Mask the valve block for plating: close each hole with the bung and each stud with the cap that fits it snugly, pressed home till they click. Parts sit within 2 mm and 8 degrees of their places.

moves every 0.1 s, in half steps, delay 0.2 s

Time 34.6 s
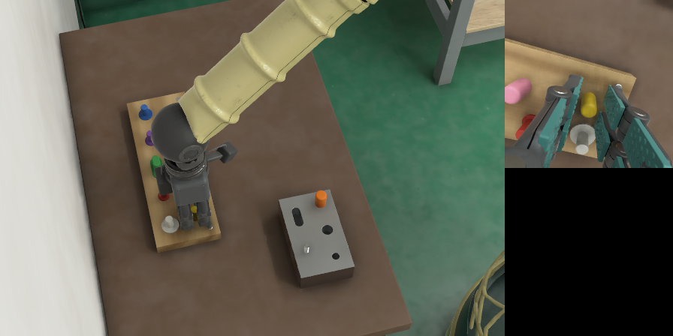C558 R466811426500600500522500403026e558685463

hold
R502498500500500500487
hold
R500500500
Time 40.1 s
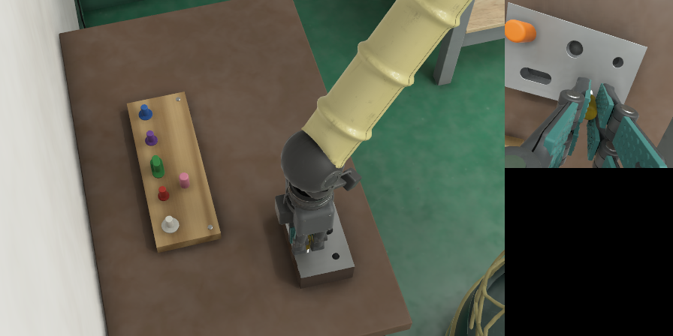C558 R513801407500600500522500402009e584659455

R500508500
R500510500
R500514500
R500518500
R498514500
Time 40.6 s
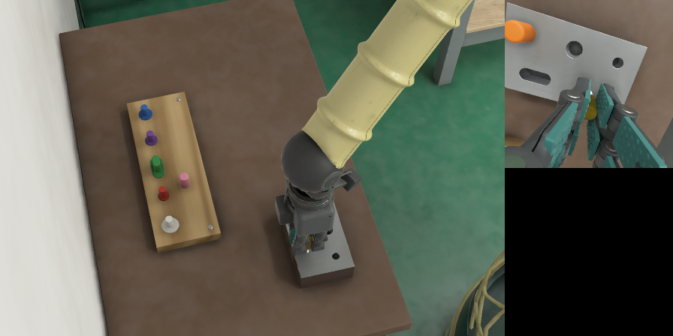C558 R513802407500600500522500402009e583659454

R500508500
R500508500
R500508500
R500506500
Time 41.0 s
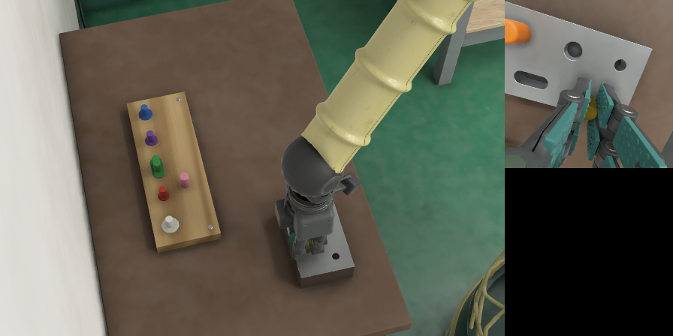C558 R513805407500600500522500403009e582660454

R500506500
R500508500
R500512500
R500514500
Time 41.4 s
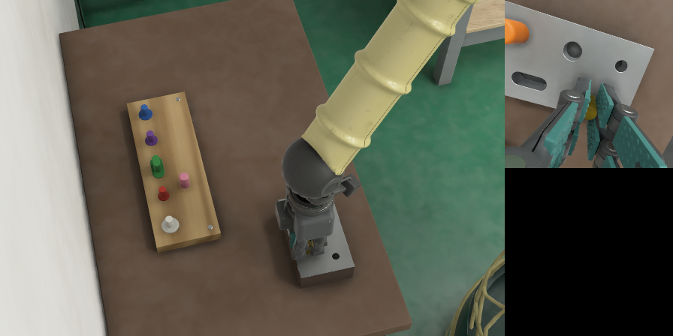C558 R513806407500600500522500403009e581661453

R500514500
R500516500
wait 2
R500510498
R500506498
R500502498
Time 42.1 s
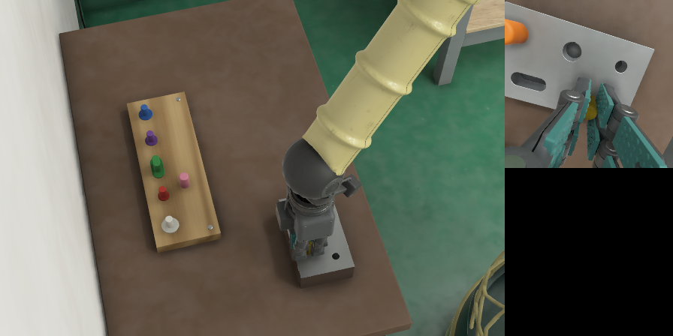C558 R513806407500600500522500402009e581661453

R500498498
R500496498
R500494498
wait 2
R502496498500500500521
R502498498
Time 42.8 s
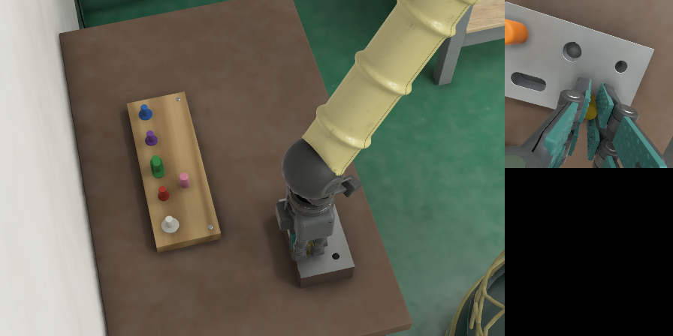C558 R513806407500600500522500402009e582661453

hold
R502496498
hold
hold
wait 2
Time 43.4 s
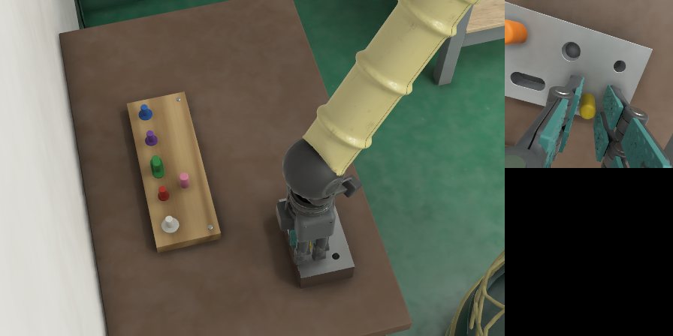C558 R513805407500600500522500402030e582660453

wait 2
R500496500
R500490500
R500482498
R498474500
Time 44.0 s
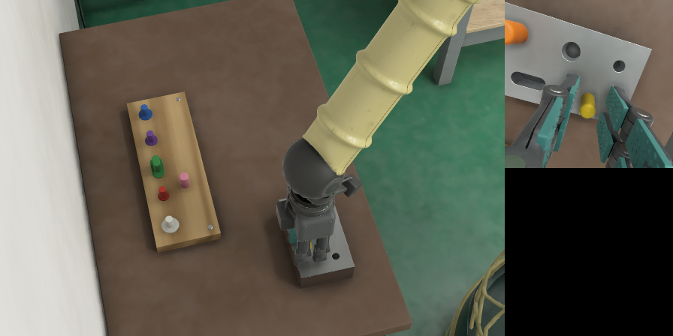C558 R513805407500600500522500402030e582660453

R491466507
R483464519
R470472533500502500500
R458486543500504500500
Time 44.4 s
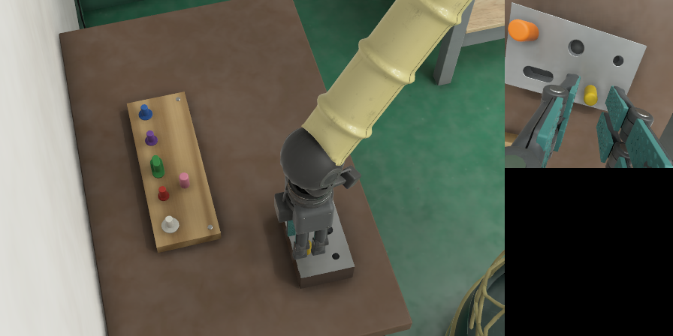C558 R512799408500600500522500402030e584658455

R447494552500506500500
R440498561500506500500
R439500564500506500500e470524541
R437502564500508500500e470526541
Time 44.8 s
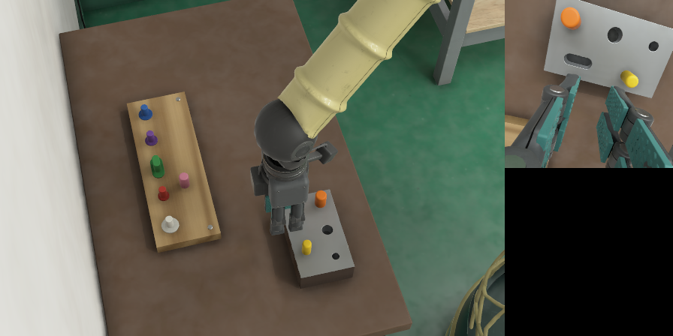C558 R502796417500600500519500402030e582659461

R437502564502506500500e471524535
R436498562502506502500e472522532
R440496561500508502500e476524532
R441496563500508502500
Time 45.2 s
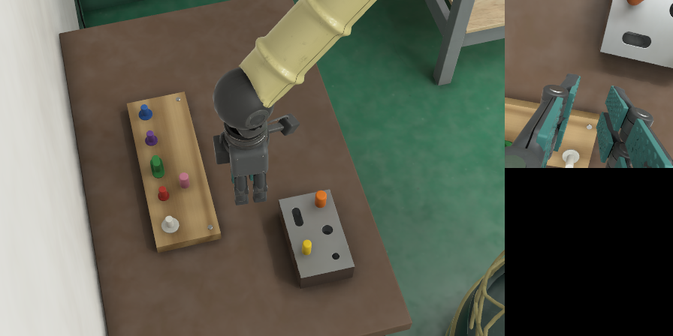C558 R488796431501600500514500401030e575664470

R441498563500506500500
R440502561500506500500
R438504560500506502500
R436502562502508502500
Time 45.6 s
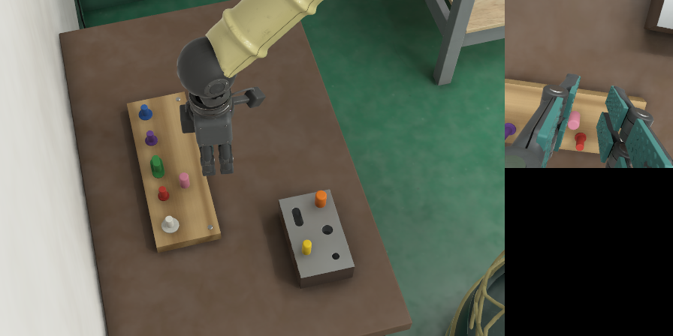C558 R475795445501600500509499400030e570670477

R440498559502508500500
R441498555500506502500
R440498559500506502500
R441498563500506502500
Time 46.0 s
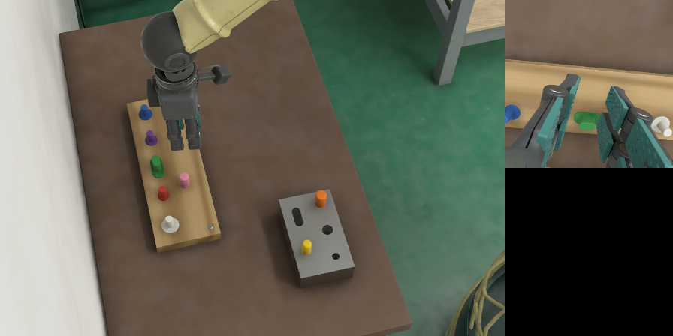C558 R461795457501600500504500400030e563677482

R441500563500508500500
R440500561500508500500
R446504557500506502500
R453510549
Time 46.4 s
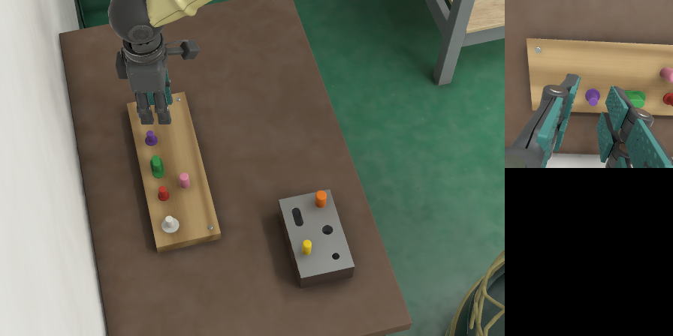C558 R448795471501600500498500400030e557687488

R467522533502502502500
R478534517
R489536506
R496530503
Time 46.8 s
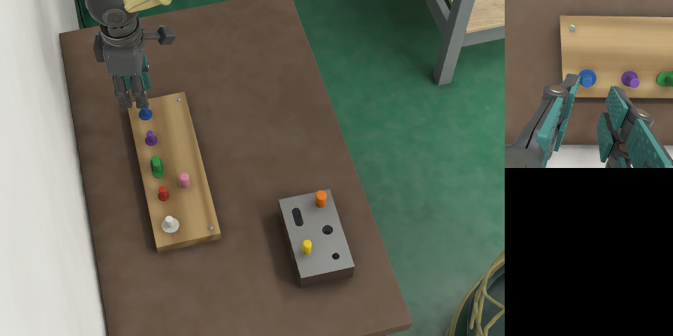C558 R439798480501600500496500400030e551697491

R500520502
R502514500
hold
hold
